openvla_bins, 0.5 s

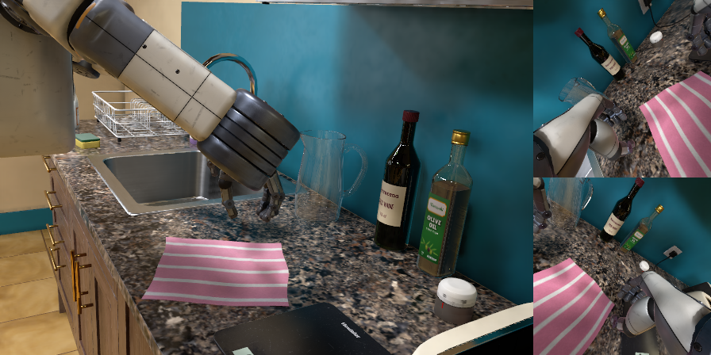R -33 55 826, -6 95 30, 96 -2 27, 33, tips 15 24 124, 21 71 125, 4 73 125, -12 73 122, -28 75 109. L -79 -15 1031, -6 95 31, -99 -3 -12, 38, tips 15 -20 124, 21 -72 125, 4 -73 125, -12 -73 122, -27 -75 109. Camera 466, 7 -95 -31

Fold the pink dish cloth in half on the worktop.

95 188 142 126 148 134 97 127 125 129 128 131 129 128 127 129 128 128 128 128 128 128 123 195 125 126 162 139 97 128 133 128 128 125 128 128 126 128 128 128 128 128 128 128
